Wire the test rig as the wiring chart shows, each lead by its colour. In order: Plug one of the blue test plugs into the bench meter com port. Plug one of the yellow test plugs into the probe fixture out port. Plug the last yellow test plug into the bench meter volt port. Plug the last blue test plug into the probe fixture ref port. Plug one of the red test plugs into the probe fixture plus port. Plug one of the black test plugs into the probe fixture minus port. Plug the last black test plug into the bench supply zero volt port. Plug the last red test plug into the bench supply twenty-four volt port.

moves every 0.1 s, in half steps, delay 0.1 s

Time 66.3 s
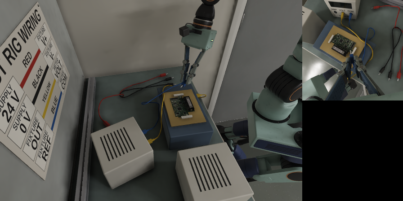C545 R532609390478594473422500563011e629528391

R583530535501536498500
R573542505501544498500
R559550483501550498500
R547556470500552497500
R537558462500550497500
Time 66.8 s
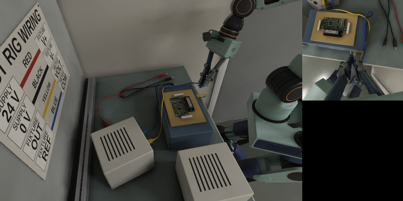C545 R552621393468594485457500590011e658534391

R528556461500544500500
R519548464500534500500
R507536470498522499500
R498524479498514499500
R495514486498508499500
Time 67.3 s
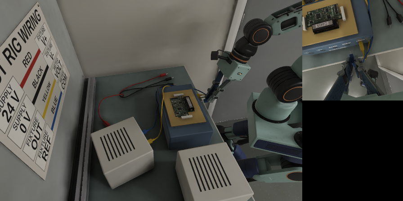C545 R556633385465594495484499599011e662535385

R493506493
R492502497
R496500499499500502500
hold
hold
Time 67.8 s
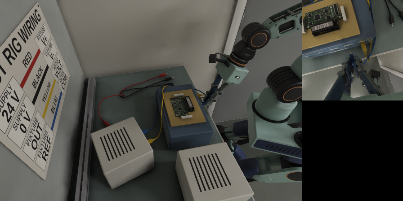C545 R554634384465593495485500599011e660535385

hold
R497498500
R493494500500500503500
R488494499
R488496499
R488498499
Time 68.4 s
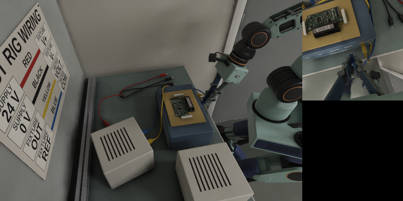C545 R553633384464593495485500599011e659534385

R487498498499500502500
R485500497
R487502498
R488500499
hold
